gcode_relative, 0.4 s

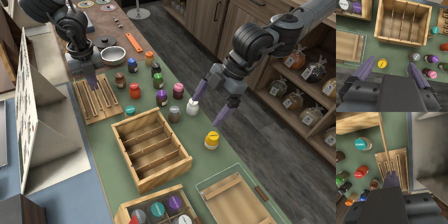R 293 -328 928, 0 0 -100, 71 -70 0, 2. L 303 52 959, 30 -30 -91, -71 -71 0, 94. Base. Camera 711 61 1415, -61 -19 -77, -31 95 1

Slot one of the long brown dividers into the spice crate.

T1 G91 G1 X38.3 Y63.9 Z-0.3 A0.1 B0.0 C0.5 S0.2
